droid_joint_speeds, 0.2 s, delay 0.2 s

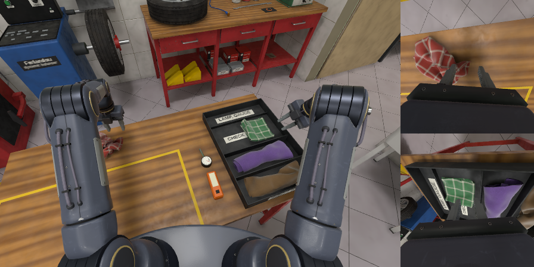R joints 6 55 -43 63 48 69 17, 598 -371 117, 20 40 -89, -89 -31 -34, 30. L joints 4 57 -28 59 2 60 -12, 597 390 90, -1 4 -100, 13 -99 -4, 53. Torso joints 569. Base. Head 0 52. Camera 49 0 756, 61 0 -79, 0 -100 0

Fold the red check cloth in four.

[0.00, 0.00, 0.00, 0.00, 0.00, 0.00, 0.00, 0.72, -0.05, 0.13, 0.00, -0.11, -0.23, 0.14, -0.34, 0.62, 0.000, 0.000, 0.000, 0.00, 0.00, 0.00]
